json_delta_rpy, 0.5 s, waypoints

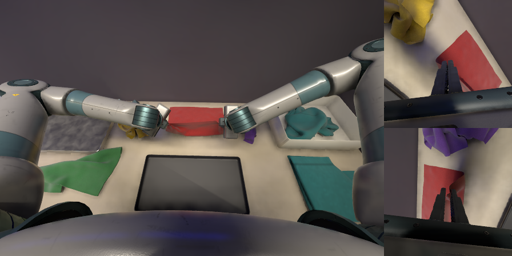R 537 -141 124, 56 0 -83, -83 0 -56, 12. L 537 153 121, 55 0 -84, 72 -50 48, 3. Base. Camera 128 2 676, 56 2 -83, 3 -100 0

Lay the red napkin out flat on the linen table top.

{"right": {"position": {"x": -72.5, "y": -0.1, "z": -68.6}, "rotation": {"roll": 0.0, "pitch": -1.1, "yaw": 0.0}, "grip": 0.05}, "left": {"position": {"x": -74.1, "y": 0.5, "z": -69.1}, "rotation": {"roll": 0.0, "pitch": -1.2, "yaw": -0.1}}, "base": {"forward": 0.0, "left": 0.2, "turn_left": 0.0}}
